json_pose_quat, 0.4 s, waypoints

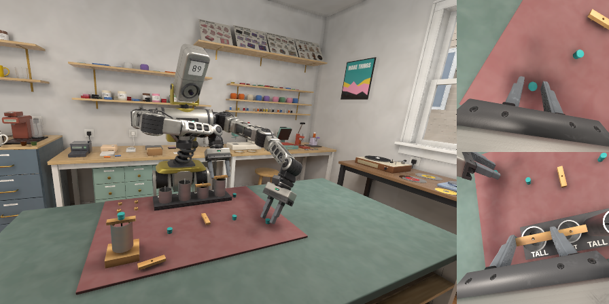R 372 99 959, 50 1 -87, 1 -100 -1, 67. L 622 200 872, 14 -48 -87, -96 -27 -1, 34. Base. Camera 1206 -222 1269, -90 38 -22, 38 92 6
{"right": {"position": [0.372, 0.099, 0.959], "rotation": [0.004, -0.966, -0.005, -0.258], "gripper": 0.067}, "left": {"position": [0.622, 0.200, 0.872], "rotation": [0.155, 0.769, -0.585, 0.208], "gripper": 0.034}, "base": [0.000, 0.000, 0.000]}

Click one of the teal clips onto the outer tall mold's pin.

{"right": {"position": [0.372, 0.099, 0.953], "gripper": 0.061}, "left": {"position": [0.622, 0.200, 0.868], "rotation": [0.155, 0.769, -0.584, 0.208]}}
